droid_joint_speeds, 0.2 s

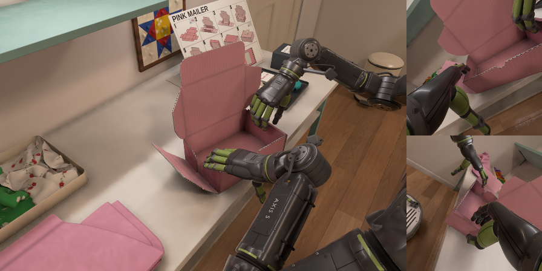R joints 36 36 -30 107 79 -83 -37, 433 -118 74, 2 10 -99, 16 98 10, 35, tips 15 22 124, 21 72 125, 4 72 125, -13 73 122, -28 74 109. L joints 34 37 -66 139 -3 -99 71, 386 109 51, 25 1 -97, -97 -2 -25, 96, tips 15 31 112, 21 -123 112, 4 -125 113, -13 -125 109, -29 -119 90. Torso joints 342. Base. Camera 135 528 596, 50 -58 -64, -76 -65 0

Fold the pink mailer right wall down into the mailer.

[-0.27, 0.19, 0.42, 0.04, 0.40, 0.24, -0.21, 0.63, 0.000, 0.000, 0.000, 0.000, 0.000, 0.000, 0.000, 0.000, 0.000, 0.000, 0.000, 0.000, 0.000, 0.000, 0.000, 0.00, 0.00, 0.00, 0.00, 0.00, 0.00, 0.00, 0.00, 0.000, 0.000, 0.000, 0.000, 0.000, 0.000, 0.000, 0.000, 0.000, 0.000, 0.000, 0.000, 0.000, 0.000, 0.000, 0.000, 0.000, 0.000, 0.00]
